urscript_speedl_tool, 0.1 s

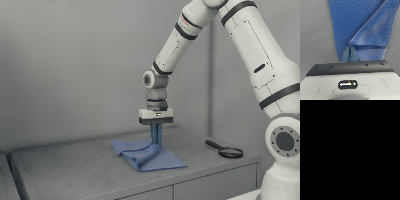R 20 298 1025, 0 100 0, -94 0 -34, 4. Camera 337, 0 14 99, 100 1 0

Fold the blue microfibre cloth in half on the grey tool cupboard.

speedl(in_tool([-0.002, -0.007, 0.005, 0.00, 0.00, 0.00]), a=5)
rq_move(243)
